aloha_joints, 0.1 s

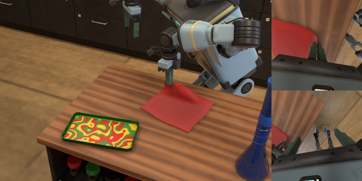R joints 152 7 -88 80 -61 100 -104, 459 20 206, 0 0 -100, 0 -100 0, 110. L joints 3 129 37 130 -61 75 1, 376 279 59, -5 6 -100, -82 -57 1, 5. Torso joints 341. Camera 965 1404 891, -29 -76 -57, -94 35 1
[0.048, 2.255, 0.641, 2.267, -1.073, 1.301, 0.017, 0.04, 2.659, 0.128, -1.539, 1.400, -1.056, 1.748, -1.814, 1.00, 0.341]

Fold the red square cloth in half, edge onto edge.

[0.034, 2.233, 0.649, 2.097, -1.008, 1.383, -0.148, 0.00, 2.659, 0.127, -1.540, 1.399, -1.057, 1.749, -1.815, 1.00, 0.341]
